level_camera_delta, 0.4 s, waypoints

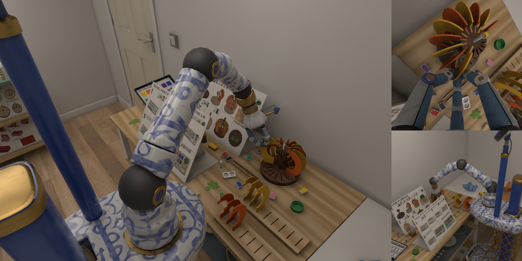R 233 693 810, 37 90 -23, -53 0 -85, 0, tips 0 -8 146, 5 4 146, -4 4 145. Base. Camera 821, -4 60 80, 100 6 0

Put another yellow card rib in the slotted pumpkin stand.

R500506496503503501541t500529479i467480466m533479467 B500500500
